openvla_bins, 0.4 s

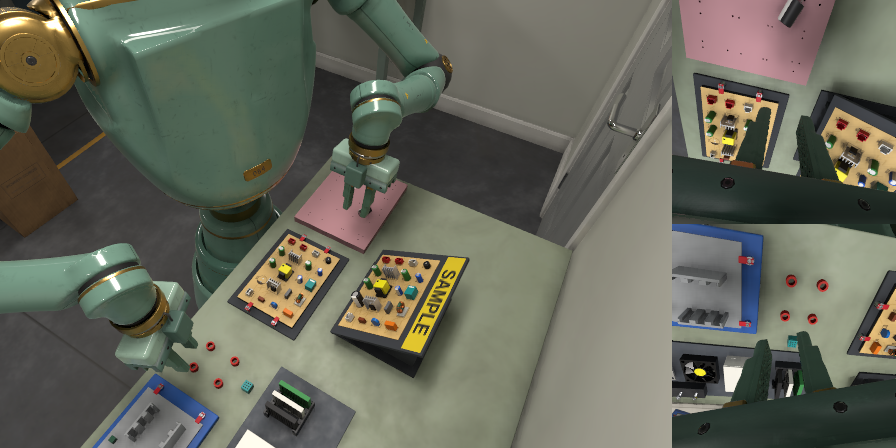R -229 197 684, 16 63 76, 15 -78 61, 26. L 39 -34 863, -12 72 68, 86 41 -29, 27. Base. Camera 1585, 1 -62 -79

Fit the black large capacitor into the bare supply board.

128 128 128 128 128 128 61 178 84 152 129 128 128 74 128 128 128
